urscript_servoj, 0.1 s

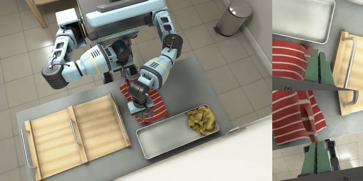R joints 137 25 -85 122 -73 93 -82, 362 -57 176, 10 0 -99, 0 -100 0, 2. L joints 132 -5 -89 54 85 -88 59, 631 -52 197, 35 0 -94, 0 -100 0, 2. Torso joints 409. Base. Camera 828 -200 1205, -32 16 -94, 35 93 4
servoj([2.3848, 0.4295, -1.4796, 2.1248, -1.2728, 1.6161, -1.4285]) # right
rq_move(250) # right
servoj([2.3008, -0.0787, -1.5537, 0.9435, 1.4906, -1.5366, 1.0221]) # left
rq_move(251) # left
set_torso([0.409])
set_base([0.000, 0.000, 0.0000])

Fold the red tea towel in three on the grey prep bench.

servoj([2.4053, 0.3736, -1.4566, 2.0599, -1.2377, 1.6354, -1.4284]) # right
rq_move(254) # right
servoj([2.3233, -0.0377, -1.5336, 0.9701, 1.5006, -1.5650, 1.0062]) # left
rq_move(255) # left
